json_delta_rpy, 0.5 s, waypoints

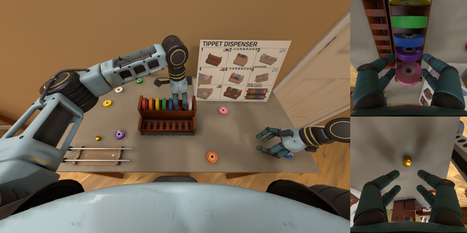R 285 -373 56, 15 40 -91, -94 35 0, 35, tips 19 -26 131, 19 25 131, -19 26 131, -19 -26 131. L 461 -28 131, 0 -13 -99, 100 0 0, 54, tips 19 35 131, 19 -35 131, -19 -35 131, -19 35 131. Base. Head 0 58. Camera 121 -2 539, 53 0 -85, 0 -100 0

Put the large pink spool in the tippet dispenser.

{"right": {"grip": 0.32, "thumb": {"thumb_x": 0.0, "thumb_y": -0.1, "thumb_z": 0.0}, "index": {"index_x": 0.0, "index_y": 0.4, "index_z": 0.1}, "middle": {"middle_x": 0.0, "middle_y": -0.2, "middle_z": -0.1}, "ring": {"ring_x": 0.0, "ring_y": 0.3, "ring_z": 0.4}}, "left": {"position": {"x": 0.1, "y": 0.6, "z": -9.2}, "rotation": {"roll": -0.1, "pitch": 0.0, "yaw": 0.0}, "thumb": {"thumb_x": 0.0, "thumb_y": -0.1, "thumb_z": 0.4}, "index": {"index_x": 0.0, "index_y": 0.3, "index_z": 0.4}, "middle": {"middle_x": 0.0, "middle_y": 5.6, "middle_z": -0.1}, "ring": {"ring_x": 0.0, "ring_y": -5.3, "ring_z": -0.9}}, "base": {"forward": -0.1, "left": -0.1, "turn_left": 0.0}}
